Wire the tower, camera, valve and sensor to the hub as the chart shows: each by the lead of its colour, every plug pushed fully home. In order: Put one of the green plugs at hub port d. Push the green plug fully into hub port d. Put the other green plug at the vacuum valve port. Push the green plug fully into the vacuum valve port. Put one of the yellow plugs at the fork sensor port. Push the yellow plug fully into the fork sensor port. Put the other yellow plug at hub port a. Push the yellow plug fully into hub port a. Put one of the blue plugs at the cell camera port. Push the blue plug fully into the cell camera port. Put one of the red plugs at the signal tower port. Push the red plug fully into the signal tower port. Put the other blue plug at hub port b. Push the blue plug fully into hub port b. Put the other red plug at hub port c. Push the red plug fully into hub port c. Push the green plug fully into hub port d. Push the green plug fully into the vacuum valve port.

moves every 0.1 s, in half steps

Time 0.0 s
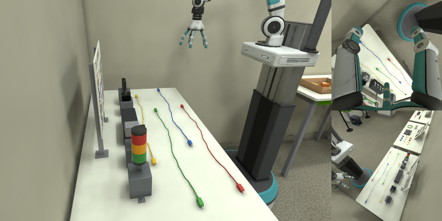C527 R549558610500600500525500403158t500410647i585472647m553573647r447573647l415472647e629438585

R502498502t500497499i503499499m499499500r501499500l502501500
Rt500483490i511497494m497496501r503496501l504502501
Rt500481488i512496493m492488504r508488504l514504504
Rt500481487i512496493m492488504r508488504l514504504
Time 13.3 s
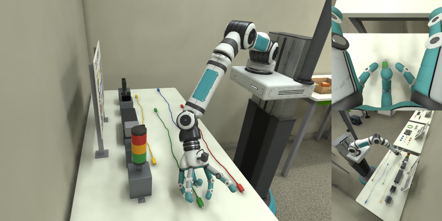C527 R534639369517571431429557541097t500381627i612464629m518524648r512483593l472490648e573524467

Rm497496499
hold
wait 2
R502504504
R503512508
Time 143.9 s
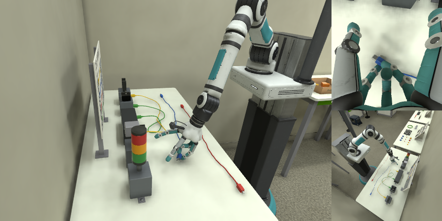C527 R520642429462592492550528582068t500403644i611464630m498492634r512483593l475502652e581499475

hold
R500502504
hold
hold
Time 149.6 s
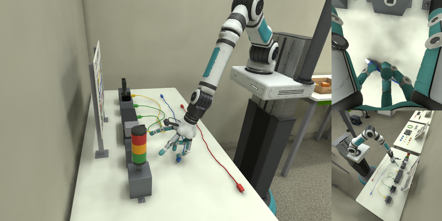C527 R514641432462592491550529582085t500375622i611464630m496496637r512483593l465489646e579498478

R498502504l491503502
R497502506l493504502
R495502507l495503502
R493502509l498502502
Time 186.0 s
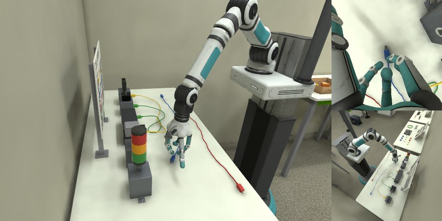C527 R515638426490599492485506599100t500375622i511496647m516523647r512483593l484495647e574503479

Rt500521517
Rt500523517m497495500
Rt500523514i513496505m496495500l494498499
Rt500524511i513496505m496495500l494498500
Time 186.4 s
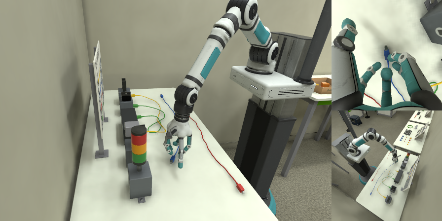C527 R515638426490599492485506599080t500399641i518494647m513518647r512483593l478493647e574503479

Rt500525509i513496504
Rt500526507i513496503m496495499
Rt500526504i514496503
Rt500526502i514496502
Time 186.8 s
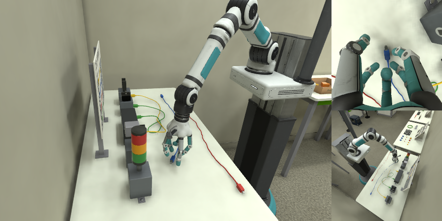C527 R515638426490599492485506599054t500431652i535489653m509512647r512483593l474491647e574503479

Rt500526500i514496502
Rt500526497i514495501
Rt500523496i514495500
R500496504500500498500t500521496i514495500
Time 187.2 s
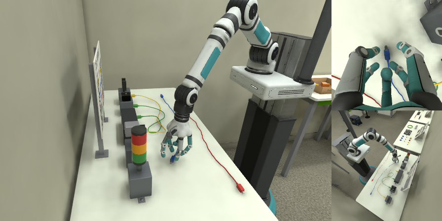C527 R515638426490599492485506599031t500464650i551483654m508511646r512483593l473491647e574503479

R503494506495498493500t500516497i514495499
R503494510488496485500t500510498i514496498
R503494512482496482500i514496498
R503494510480496484500i514496497
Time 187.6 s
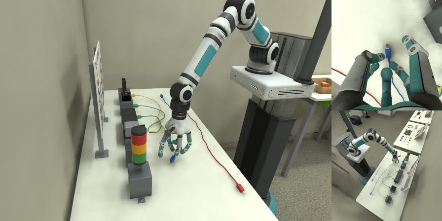C527 R516638427499599485483515597021t500479647i568478653m508511646r512483593l473491647e572502482

R503492510478496486500i514495496
R505494511478496486500i512496496
R505496511477498489500i511496496
R503496510477498491500i510497495
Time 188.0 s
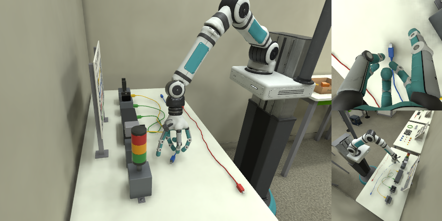C527 R517637429509595469483532593021t500480647i583473649m508511646r512483593l473491647e568502487

R503496510475498493500i508497496
R503498510475498495500i508498496
R501498508475500497500i509497495
R503498506476500501500i508498495
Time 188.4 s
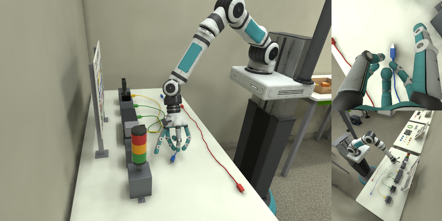C527 R517636429513588453484548586021t500480647i593470644m508511646r512483593l473491647e565502492

R503500506476502503500i506498496
R501500506476502505500i507498495
R499500506477504507500i507497494
R500500504479504510500i507497494
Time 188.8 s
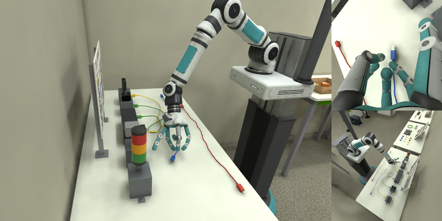C527 R517637430509579439483562577021t500480647i601467638m508511646r512483593l473491647e563503495

R498500504481504512500i508497494
R498502502483506514500i509497493
R498502502486506516500
R498502502488506518500
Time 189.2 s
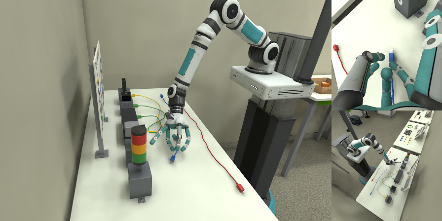C527 R516637429499571430480569570020t500480647i610464631m508511646r512483593l473491647e562504496

R496504502490504517500t500503497
R496504500494504517500t500502498
R496504498496504517500t500502498
R496504498498504514500t500502498
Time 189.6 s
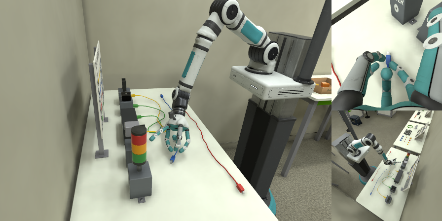C527 R514638429488566426473569567019t500482645i611464630m508511646r512483593l473491647e562504495

R498502500497504508500t500502498
R500498502498502504500t500502498
Rt500502497
Rt500502497
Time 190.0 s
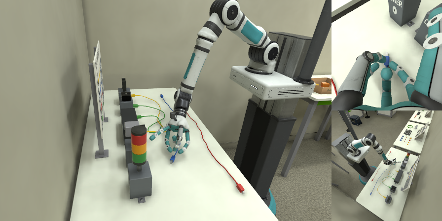C527 R514639429484565426471569567017t500485641i611464630m508511646r512483593l473491647e562505495

R500498502
R500502498500506502500t500501499
R500506496501514506500
R497512494
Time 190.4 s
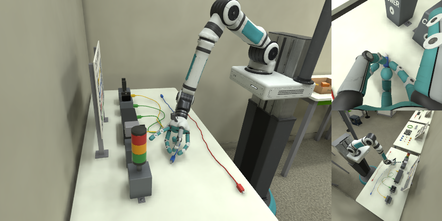C527 R513640428478565427474568569016t500486640i611464630m508511646r512483593l473491647e562505493

R495514494500504502500
R493514495
R498514496
R500512500
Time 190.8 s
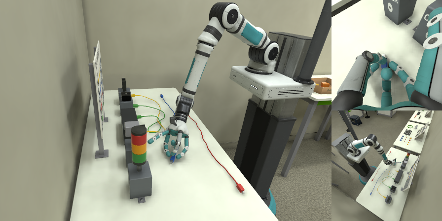C527 R512644426478565427474568569016t500486640i611464630m508511646r512483593l473491647e561508492

R502508502
R502504502
R502502502
R500500502
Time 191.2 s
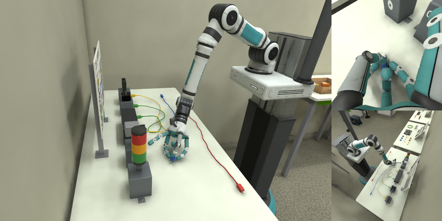C527 R512645426478565427474568569016t500486640i611464630m508511646r512483593l473491647e561510491

hold
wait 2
Rm496495499l506502500
hold
Rm496495498
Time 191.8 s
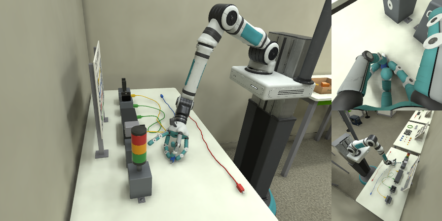C527 R512645426478565427474568569014t500486640i611464630m506508646r512483593l477492647e560510491

Rm497495498l506502500
Rm497495498l506502500
Rm495494497
Rm494494496l505502500
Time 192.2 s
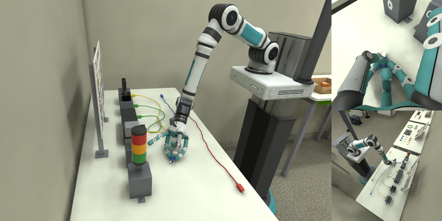C527 R512645426478565427474568569012t500486640i611464630m505505646r512483593l479493649e560510491

Rm492493495l505503500
Rm491494494
Rm491495493l505504500
hold
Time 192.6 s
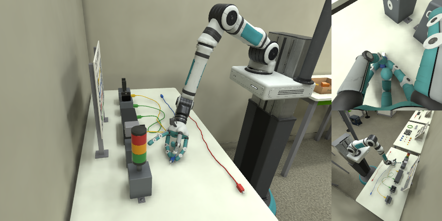C527 R512645426478565427474568569009t500486640i611464630m503502644r512483593l477492652e561510491

hold
hold
R504492500
R506486495
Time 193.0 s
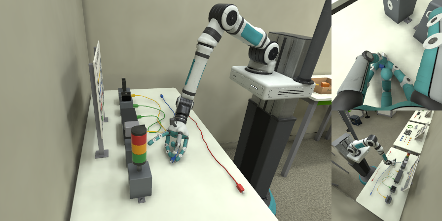C527 R512644426478565427474568569008t500486640i611464630m501501642r512483593l475493653e561509491

R505480491
R505478491
R507476491
R507478491
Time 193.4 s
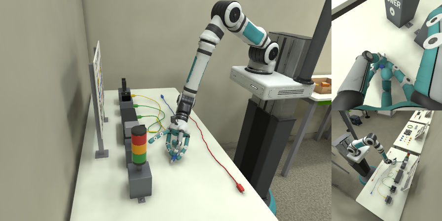C527 R513640424478565427474568569008t500486640i611464630m501501642r512483593l475493653e563506491

R507480491
R505482493
hold
R502496502
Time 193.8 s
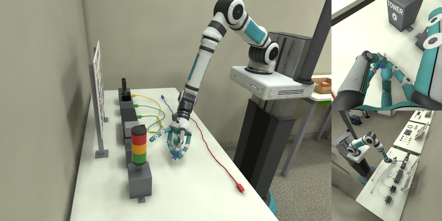C527 R514637422478565427474568569008t500486640i611464630m501501642r512483593l475493653e565504490

hold
hold
R507494491500498500500
R512492479498496502500
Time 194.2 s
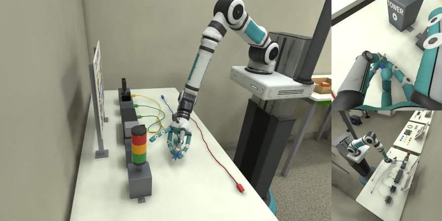C527 R515637422478565427474568569008t500486640i611464630m501501642r512483593l475493653e565504490

R515490470498494502500
R516490468498492502500
R516486468502494504500
R517484470511494505500
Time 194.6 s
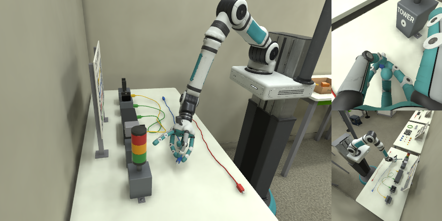C527 R518636414480565426469567567008t500486640i611464630m501501642r512483593l475493653e568503487

R513484476521496506500
R510486483527500507500
R505488493531504508500
R502490500533506508500
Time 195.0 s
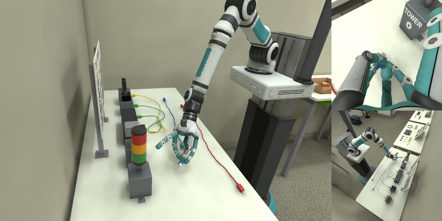C527 R520633411477576439466552578008t500486640i611464630m501501642r512483593l475493653e574498483

R499490508533506510500
R499490512531508510500
R500492514525508511500
R497494512519508510500
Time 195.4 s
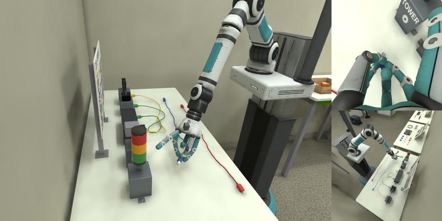C527 R519632413468586459467531589008t500486640i611464630m501501642r512483593l475493653e580495480

R497496512517506510500
R500498514519506510500
R500498518523508511500
R498498520528510515500
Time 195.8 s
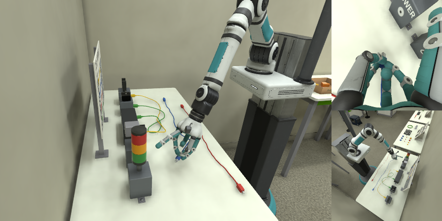C527 R518632416460588473470515594008t500486640i611464630m501501642r512483593l475493653e583495478

R498496518528512519500
R498498516527512521500
R496500515527510521500
R494500515525510523500
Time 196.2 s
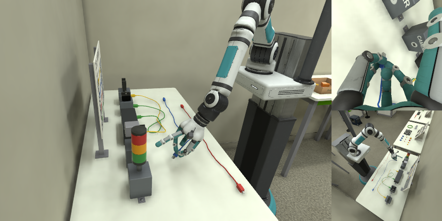C527 R516632420446584495477492597008t500486640i611464630m501501642r512483593l475493653e587497472

R494502517525512523500
R492502517523512526500
R490504517521512526500
R488506516519512526500
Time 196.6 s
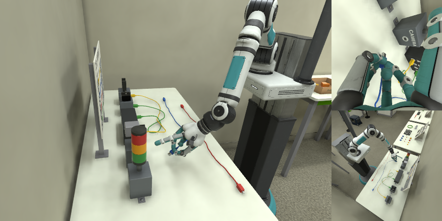C527 R514632424433573514489472595008t500486640i611464630m500501642r512483593l475493653e588504466

R488506516519510528500
R488506516519510528500
R485506514515512528500
R485506510514512531500
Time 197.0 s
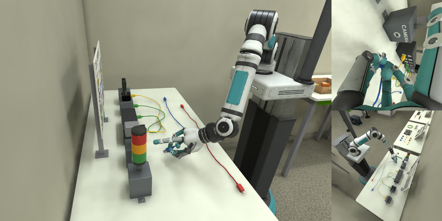C527 R510634427422555528504459591008t500486640i611464630m500501642r512483593l475493653e589515459

R485506506514510531500
R484504502509508529500
R480502498505508528500
R471502495501508522500
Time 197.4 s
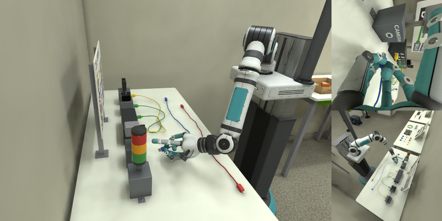C527 R506634427414535537520455587008t500486640i611464630m500501642r512483593l475493653e588528454

R463502492493508513500
R461500492491506507500
R465498494493504505500
R478498499494502503500
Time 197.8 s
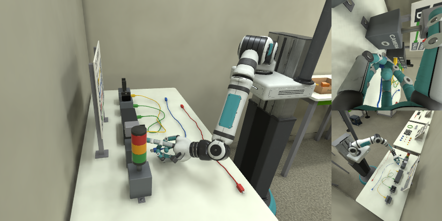C527 R497635425414531540527461588008t500486640i611464630m500501642r512483593l475493653e585536455

R492498501
hold
hold
R498496500500500502500
